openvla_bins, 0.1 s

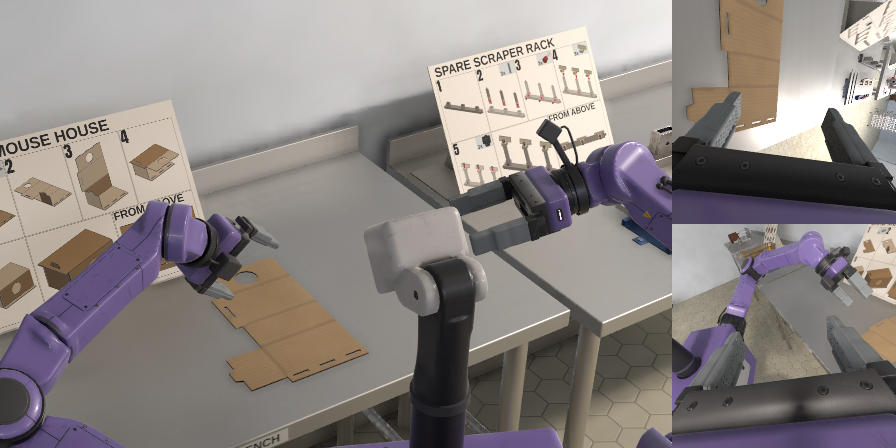R 174 0 1462, -95 31 -1, -17 -46 87, 94. L -135 63 1685, 45 25 86, 66 -74 -13, 94. Base. Camera 1916, 0 -85 -53

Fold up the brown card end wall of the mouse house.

128 128 128 128 128 128 255 127 132 128 120 121 119 255 128 128 128
